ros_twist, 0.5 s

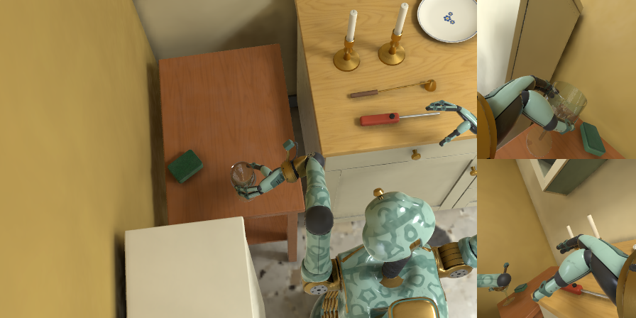R 402 -181 1013, -14 97 -17, 91 20 37, 81, tips 13 -10 103, 18 89 104, 3 90 105. L 361 346 923, 48 81 -35, 86 -51 0, 61, tips 12 -4 105, 18 -76 106, 4 -78 105. Camera -262 292 2499, 40 4 -92, -10 -99 -8

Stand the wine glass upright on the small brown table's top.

right_twist: {linear: {x: -0.001, y: 0.000, z: 0.000}, angular: {x: 0.00, y: 0.00, z: 0.00}}
right_gripper: {position: 0.081}
right_thumb: {thumb_x: 0.000, thumb_y: 0.000, thumb_z: 0.000}
right_index: {index_x: 0.000, index_y: 0.000, index_z: 0.000}
right_middle: {middle_x: 0.000, middle_y: 0.000, middle_z: 0.000}
left_twist: {linear: {x: 0.181, y: -0.041, z: -0.003}, angular: {x: 0.00, y: 0.00, z: -0.73}}
left_gripper: {position: 0.046}
left_thumb: {thumb_x: 0.003, thumb_y: -0.002, thumb_z: 0.000}
left_index: {index_x: 0.000, index_y: 0.000, index_z: 0.000}
left_middle: {middle_x: 0.000, middle_y: 0.000, middle_z: 0.000}
